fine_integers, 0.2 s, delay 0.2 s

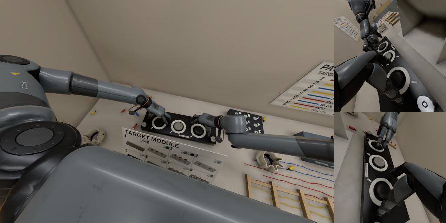R 437 -85 86, 0 2 -100, 51 86 1, 96, tips 17 -13 122, 29 102 125, 6 107 125, -13 40 67. L 415 168 85, 0 -1 -100, -6 100 -1, 96, tips 17 13 122, 29 -102 125, 6 -107 125, -13 -40 66. Base. Head 17 57. Camera 117 21 692, 52 16 -84, 29 -96 0
43690,-8495,8649,-8307,-30251,-248,9600,1664,-1294,12182,2862,10176,12486,560,10680,12462,-1311,4025,6658,41505,16841,8550,-921,31395,-186,9600,1714,1274,12195,2866,-10219,12473,560,-10701,12505,-1312,-4039,6649,0,0,0,2994,10004

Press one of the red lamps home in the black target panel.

44118,-11191,11928,-8328,-30299,-139,9600,1660,-1268,12200,2952,10575,12297,560,10701,12459,-1315,4016,6620,41494,16840,8562,-922,31393,-184,9600,1705,1274,12208,2887,-10617,12312,560,-10774,12498,-1321,-4053,6629,3,0,4,2988,10002
